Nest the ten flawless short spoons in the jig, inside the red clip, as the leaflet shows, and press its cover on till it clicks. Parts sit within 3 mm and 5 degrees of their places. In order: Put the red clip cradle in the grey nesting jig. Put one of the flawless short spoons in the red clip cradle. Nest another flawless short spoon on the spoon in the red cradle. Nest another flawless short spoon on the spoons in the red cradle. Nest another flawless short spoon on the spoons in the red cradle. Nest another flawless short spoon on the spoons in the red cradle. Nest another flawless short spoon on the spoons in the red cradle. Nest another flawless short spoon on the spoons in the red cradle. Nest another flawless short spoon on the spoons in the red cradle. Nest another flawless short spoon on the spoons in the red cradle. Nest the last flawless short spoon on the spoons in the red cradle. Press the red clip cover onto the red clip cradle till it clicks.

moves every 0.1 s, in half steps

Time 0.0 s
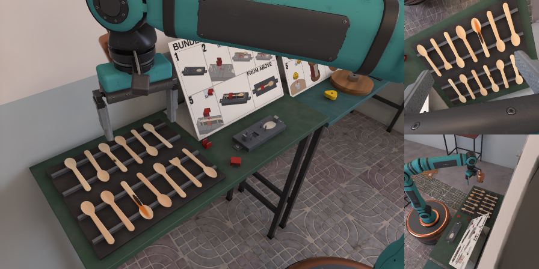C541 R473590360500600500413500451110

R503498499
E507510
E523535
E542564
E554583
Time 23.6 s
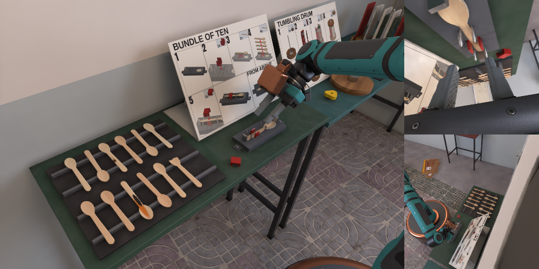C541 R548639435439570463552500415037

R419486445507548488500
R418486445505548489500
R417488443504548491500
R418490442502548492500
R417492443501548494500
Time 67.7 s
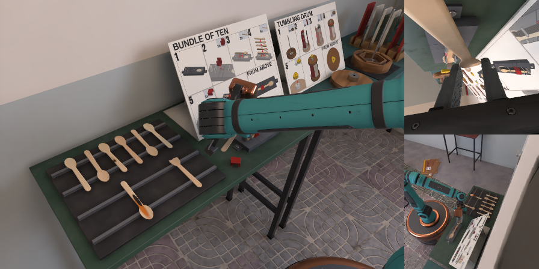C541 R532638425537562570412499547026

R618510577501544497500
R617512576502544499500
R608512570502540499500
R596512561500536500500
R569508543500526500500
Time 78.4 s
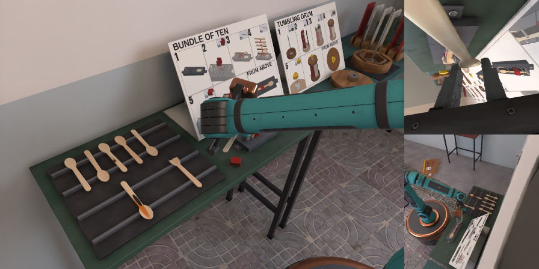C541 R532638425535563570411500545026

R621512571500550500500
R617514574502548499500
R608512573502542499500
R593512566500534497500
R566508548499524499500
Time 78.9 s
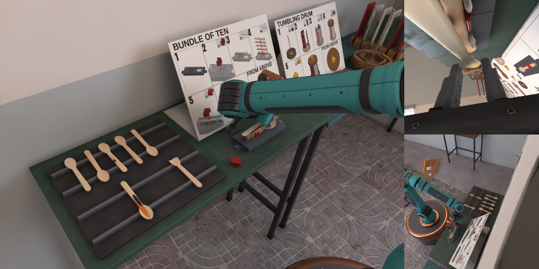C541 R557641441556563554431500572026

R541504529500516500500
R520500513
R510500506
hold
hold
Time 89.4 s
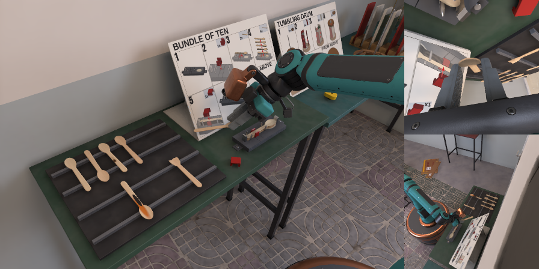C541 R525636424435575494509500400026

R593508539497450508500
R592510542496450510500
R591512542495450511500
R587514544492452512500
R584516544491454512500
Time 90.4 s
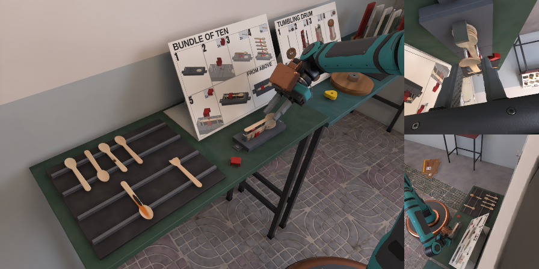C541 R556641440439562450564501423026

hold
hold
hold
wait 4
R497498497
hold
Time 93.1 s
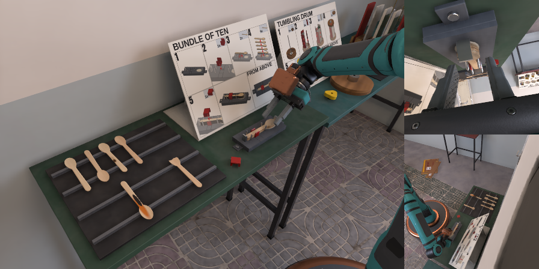C541 R557645441440562449565500424037

R495470496
R479468487503506497500
R457472476505514494500
R427476462508526491500
R403480452510536488500
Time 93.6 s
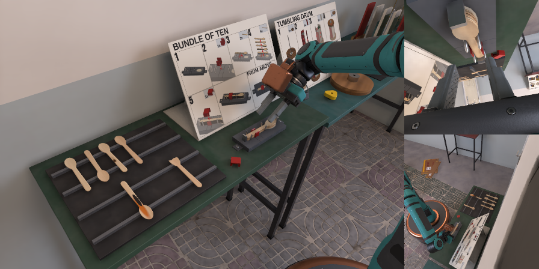C541 R549640437439565456558500419037

R385482446510542487500
R380484446509544487500
R378486447507546488500
R379486450506546488500
R379488453505548489500
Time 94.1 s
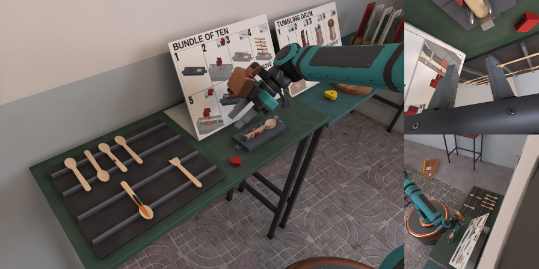C541 R523637426436574480530499405037

R377490457503548492500
R378490460504548495500
R379494462503548496500
R382494465502548498500
R384496467502548502500
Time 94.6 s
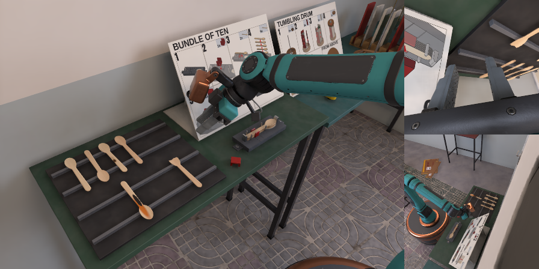C541 R500636419437577501499500400037

R384498473502548504500
R388500477500548506500
R394502480501546508500
R402502483502542510500
R412502486505538509500
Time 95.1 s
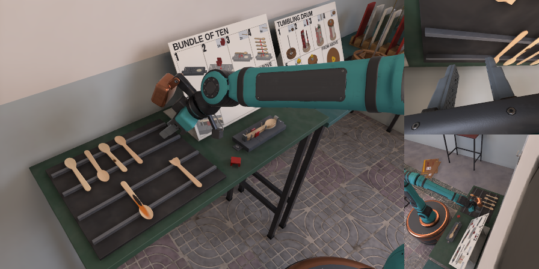C541 R475637414439575524463500407037

R424502490505532509500
R436502493506528508500
R444502494504524509500
R450502495505522509500
R454500497504520507500
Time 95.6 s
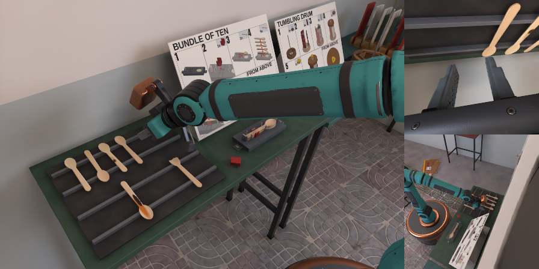C541 R462638413441571539445500416037

R458502498504520507500
R460502498504520507500
R463502499505520507500
R462504499505518506500
R462504500506520508500
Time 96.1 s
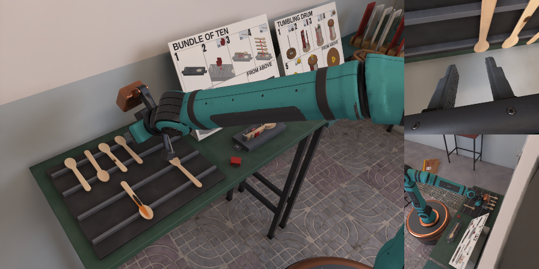C541 R453639413444567549434500425037

R462504501506520508500
R462504502507520507500
R466502502507518507500
R475500500506512506500
R486500500504508504500
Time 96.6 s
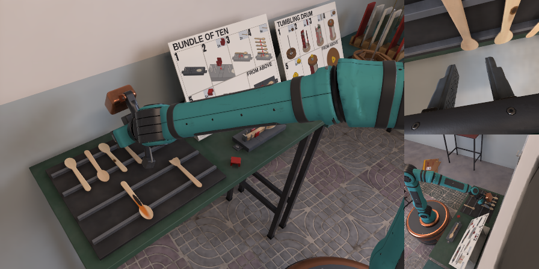C541 R446641413448563558425500433037

R494498500
hold
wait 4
R503496500
R506494500
hold
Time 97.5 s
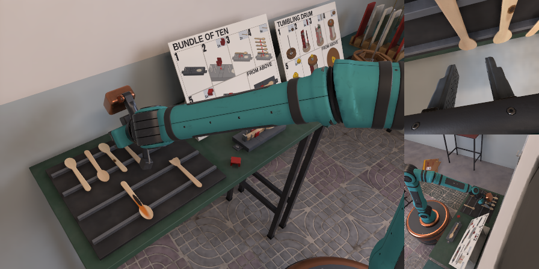C541 R445641414449562559425500434037

hold
hold
hold
R498502506
R492510512
R486520519
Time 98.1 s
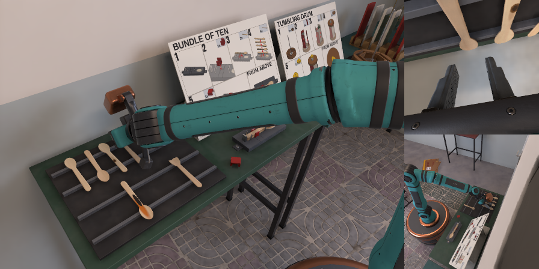C541 R445642415449562559425500434037

R483526522
R484530521
R488528516
R493524508499500502500
R497518503
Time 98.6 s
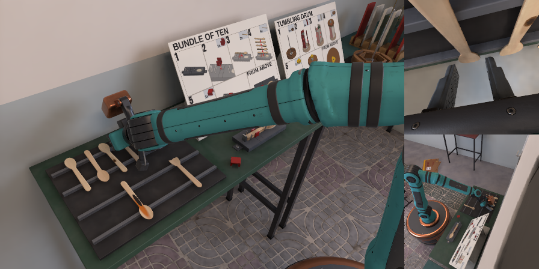C541 R442648418448562559425500434037

hold
R503502500
hold
R503498500
hold
R503498500500500500487
hold
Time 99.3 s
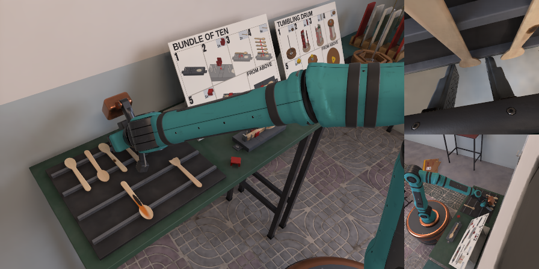C541 R442649418448562559425500434032

hold
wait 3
R501490498
R503482500
R503464500
R506452500500502500500
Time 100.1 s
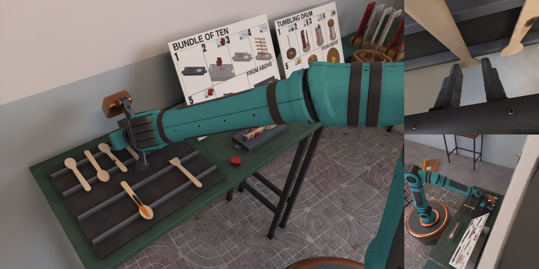C541 R442648419448562559425500434026

R521450497500510500500
R542458494500518500500
R570468494500530500500
R593474495500538500500
R608480497500544500500
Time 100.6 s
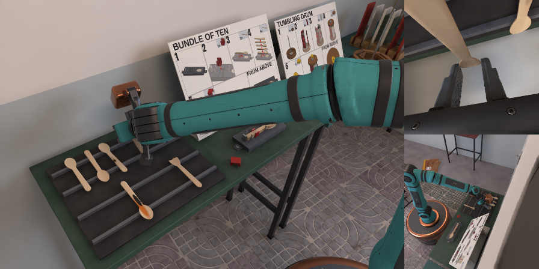C541 R451639418457562566416500446026

R615484498500548500500
R618486502501548498500
R619488505501550498500
R622490511501550498500
R624492513501550498500
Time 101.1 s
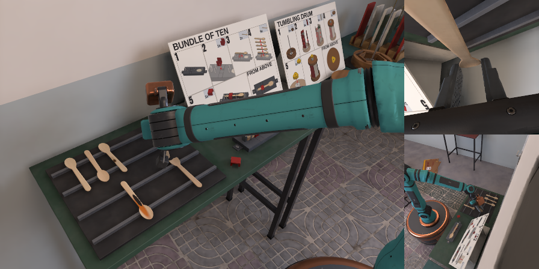C541 R475637418482562576403499478026

R625492517500548498500
R626494520500548500500
R628496523500550500500
R629500527500550500500
R630502530500550498500
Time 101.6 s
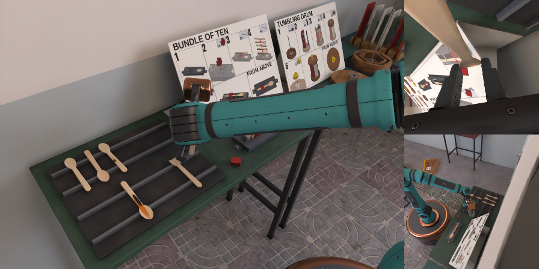C541 R501636423509562578401499512026

R633504532500550498500
R634504537500550498500
R633506541501550498500
R634508545501548497500
R635510547501548497500
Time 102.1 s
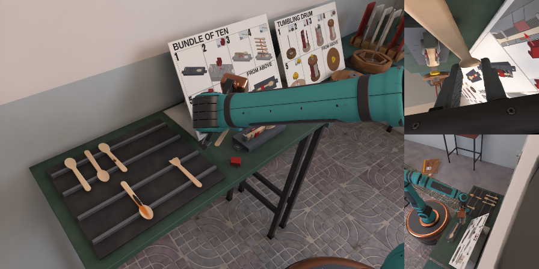C541 R529638431535562570411499546026

R635512548500548500500
R630512550500546500500
R619512549500542500500
R603512543500536497500
R575508532500526497500
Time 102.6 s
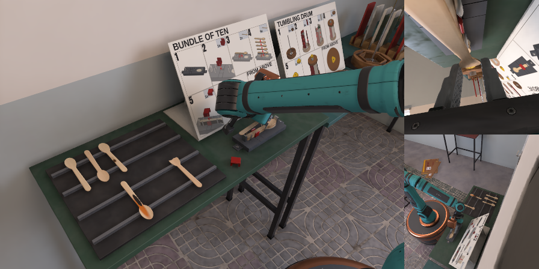C541 R555640441555562555429500571026

R547506518501516499500
R523502508
hold
R504498501
hold
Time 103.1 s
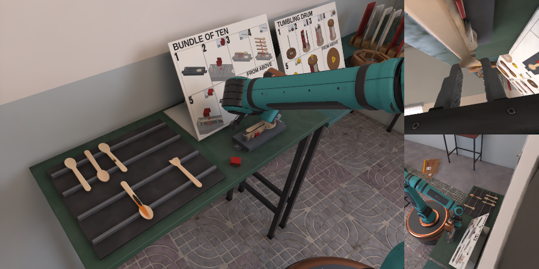C541 R560641444559562552435500576026

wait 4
R498498499
hold
hold
hold
R501502498
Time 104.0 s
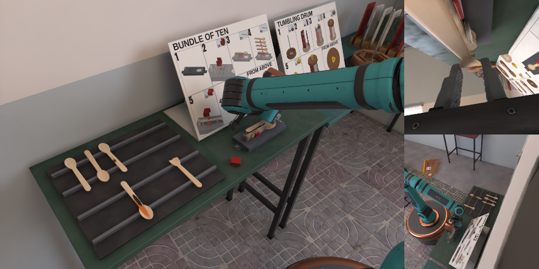C541 R560641444559562552435500576026

R501506498
R501512498
R501514498
R501516498
R503514497
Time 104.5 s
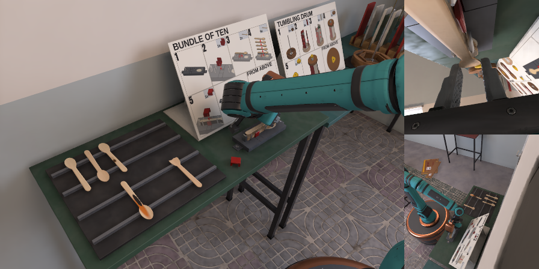C541 R560644444559562552435500576026

R501510498
R501504498500500500510
hold
hold
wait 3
R501494498
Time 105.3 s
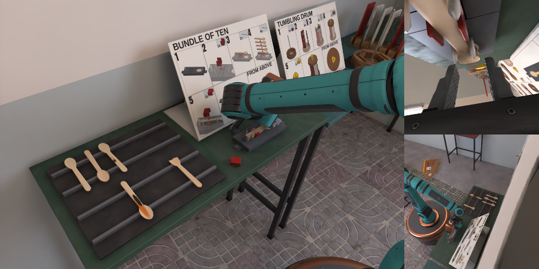C541 R560646444559562552435500576036

R501490498
R501480498
R497472497500498500500
R481470489500492500500
R459472474500484500500
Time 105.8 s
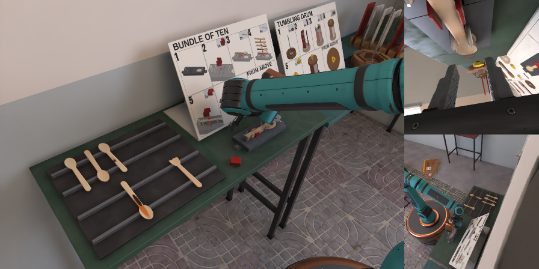C541 R558641443558562553433500574036

R428476460500474500500
R405478446500464500500
R390482440500458500500
R384484435500456500500
R380486434500456500500
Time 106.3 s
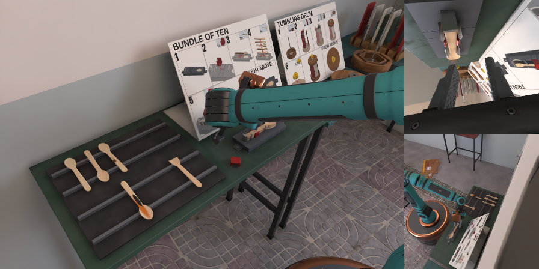C541 R537637431543561567416500554036

R379488432498454501500
R377490433498454501500
R379492434499454503500
R378494432501454502500
R377496433501454502500
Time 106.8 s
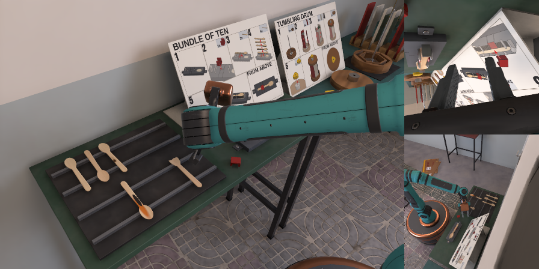C541 R514636419522561576404501527036

R375498433501452502500
R375498432498452500500
R375500430498452502500
R377502430498452502500
R376504430500452502500
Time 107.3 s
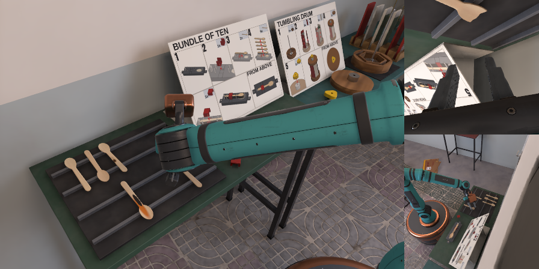C541 R485636403492561579401501490036

R376506431500452502500
R374508430500452502500
R376508429500452502500
R376510430499454502500
R378512431499454502500
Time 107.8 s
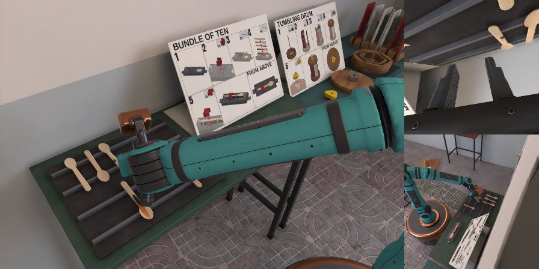C541 R459638389467561572409501458036

R388514437499456502500
R401512443499462502500
R431508459499472502500
R457504474499482502500
R481500489
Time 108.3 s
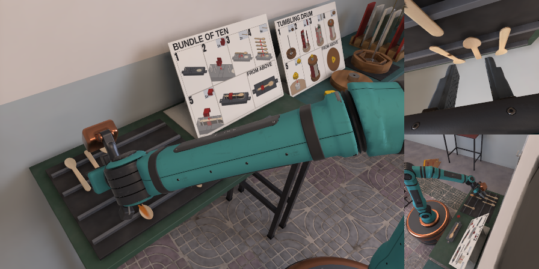C541 R442641379452561563421500439036

hold
R498498499
hold
hold
R498502506
R493508512
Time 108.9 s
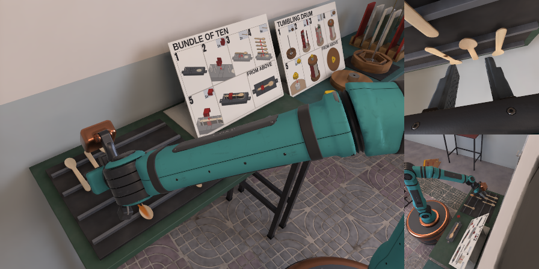C541 R441641380451561562421500438036

R488518519
R484526520
R485530519500498500500
R489528517
R494524511
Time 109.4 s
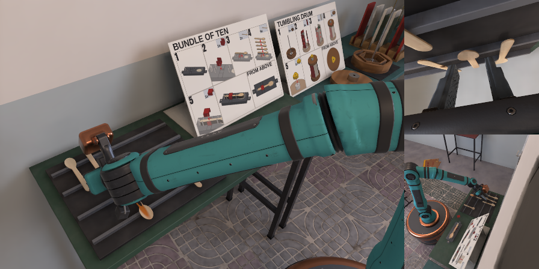C541 R438647383451561562422500438036

R498516506
R502508501
R503502500
hold
hold
hold
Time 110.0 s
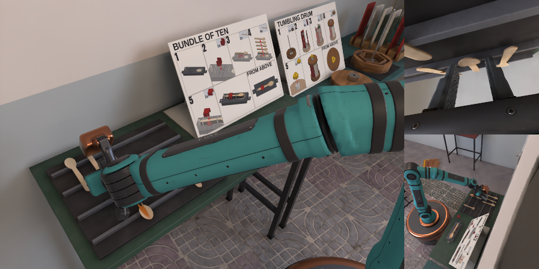C541 R437649384451561562422500438037

R503500500500500500488
hold
hold
hold
R503498500
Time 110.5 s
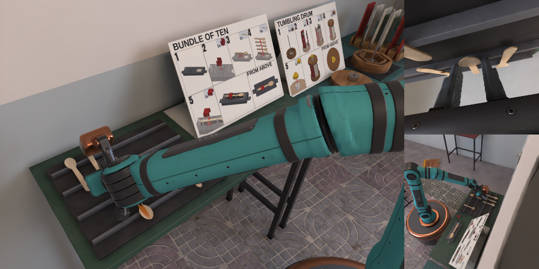C541 R437649384451561562422500438027

hold
hold
R503492500
R503484500
R503466500
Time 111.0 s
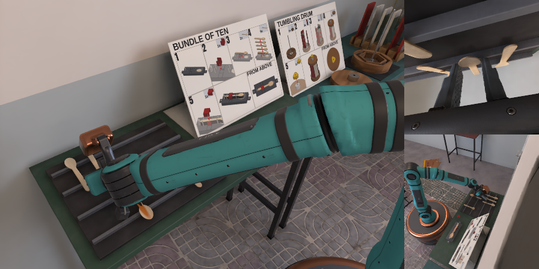C541 R438648384451561562422500438027

R507452501
R519450508497494498500
R538458517495486496500
R557470528492478494500
R572478535491472492500
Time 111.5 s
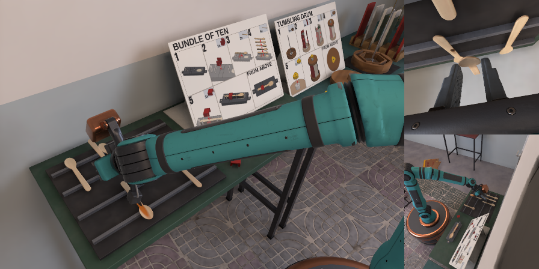C541 R444640387448565556427500431027

R574484535491470492500
R571488533493472493500
R565490529493476493500
R560490527496478493500
R556492525497478492500
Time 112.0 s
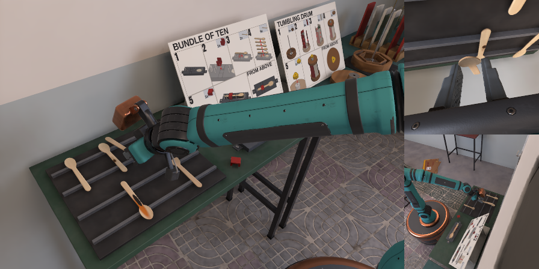C541 R458638394442570542441500419027

R552492523496480495500
R553492524497480495500
R553494523497480495500
R555492525497480495500
R559494526497478495500
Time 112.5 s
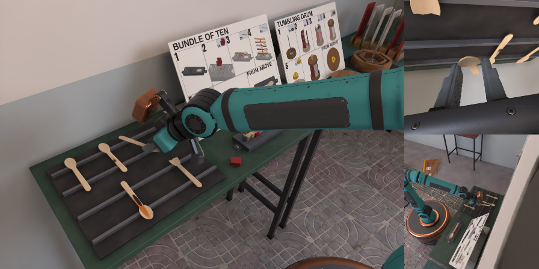C541 R469638399440574531454500411027

R563492530498476496500
R570492532500472496500
R580492536500468496500
R592496540500464494500
R603496546499460496500
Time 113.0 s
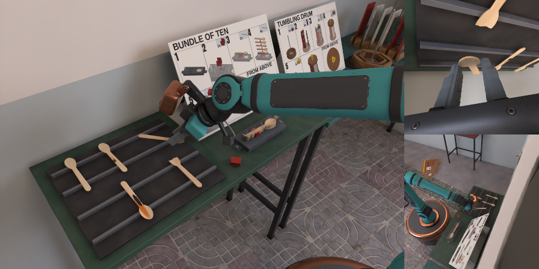C541 R485637407437576517475500403027

R613496550499456498500
R617496555500454500500
R621498557500452500500
R622502557500452502500
R623504557500452504500
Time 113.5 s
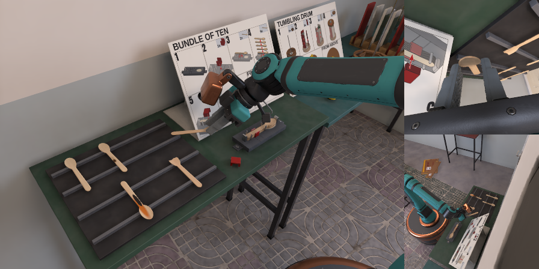C541 R510637419434575495508500400027

R625506556500452506500
R624508555497452508500
R624510556496454509500
R624510555495454511500
R623514556494454513500
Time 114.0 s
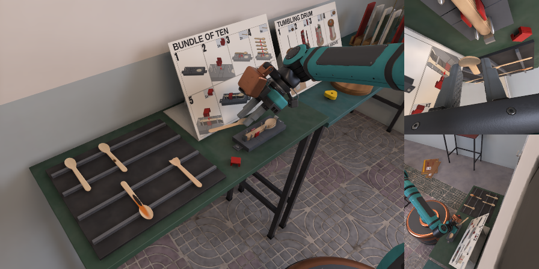C541 R535638431434570471541501409027

R621514553491454511500
R610514549490458511500
R595514543490462510500
R570510529491472506500
R544508517495482504500
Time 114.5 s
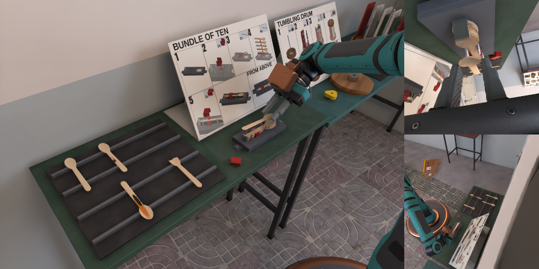C541 R554641440438562452562501422027

hold
R507500501498496499500
hold
hold
hold
hold
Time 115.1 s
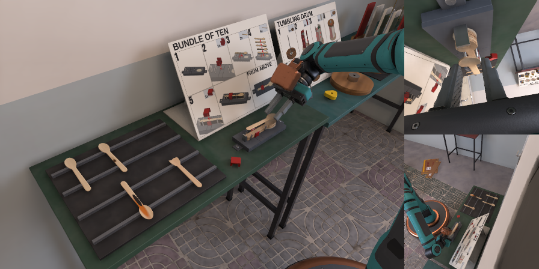C541 R557641441440561448565500424027

hold
hold
R498500496
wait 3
R498500499503498497500
R500504500504496495500
R501510498504496495500
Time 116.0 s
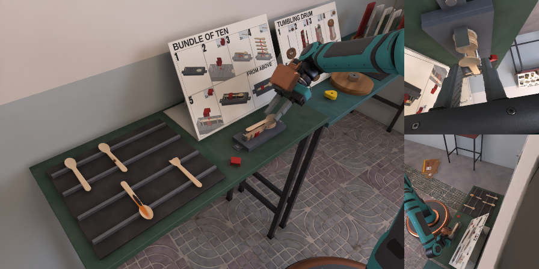C541 R557642441441562448566500425027

R501514498
R500514497
R500512497
hold
R500504497501500499510
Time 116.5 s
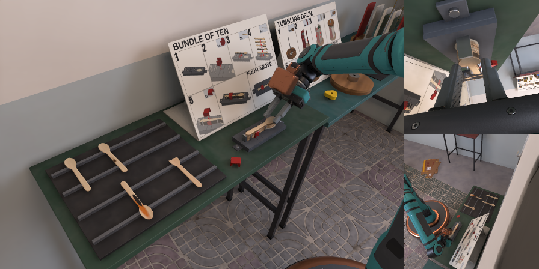C541 R557645441442563448567500425027

hold
hold
hold
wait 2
R500494500
R499488499
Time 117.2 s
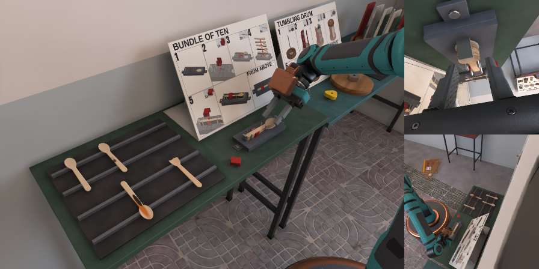C541 R557645441443564449567500425037

R500480497
R495472493
R478472486504508498500
R456474474504516496500
R426480457508526491500
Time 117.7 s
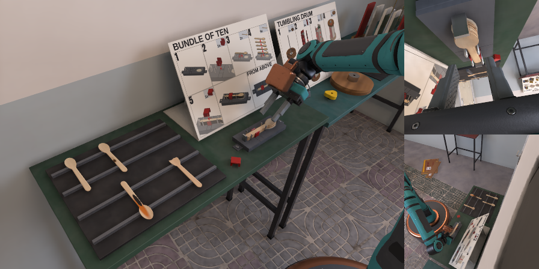C541 R553641438441566453562500422037

R403482445509534489500
R386484438510540487500
R380484439509544487500
R378486440507544488500
R376486439506544489500
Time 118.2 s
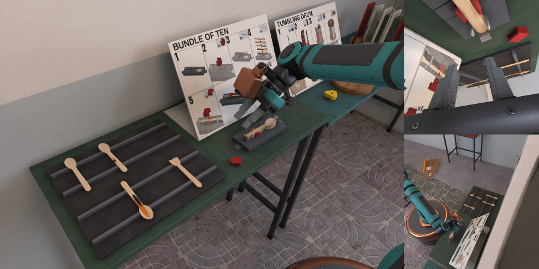C541 R531638427438573472541500409037

R376488440503544493500
R374488442504544495500
R374492445503544497500
R373492446503544497500
R373494448500544498500
